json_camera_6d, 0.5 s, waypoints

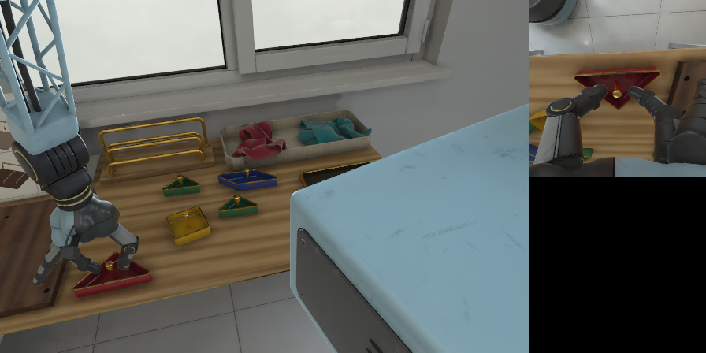R -333 184 710, 5 80 60, -99 12 -8, 34, tips 0 -30 176, 30 125 157, 0 28 178, -30 125 157. Camera 611, -4 -80 -60
{"arm": {"position": [-0.333, 0.184, 0.710], "rotation": [0.130, 0.588, -0.798, -0.990, 0.115, -0.076], "gripper": 0.034, "thumb": [0.000, -0.030, 0.176], "index": [0.030, 0.125, 0.157], "middle": [0.000, 0.028, 0.178], "ring": [-0.030, 0.125, 0.157]}}

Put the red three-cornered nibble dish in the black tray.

{"arm": {"position": [-0.332, 0.184, 0.710], "rotation": [0.122, 0.590, -0.798, -0.992, 0.108, -0.071], "gripper": 0.017, "thumb": [0.000, -0.021, 0.176], "index": [0.030, 0.125, 0.157], "middle": [0.000, 0.018, 0.178], "ring": [-0.030, 0.125, 0.157]}}
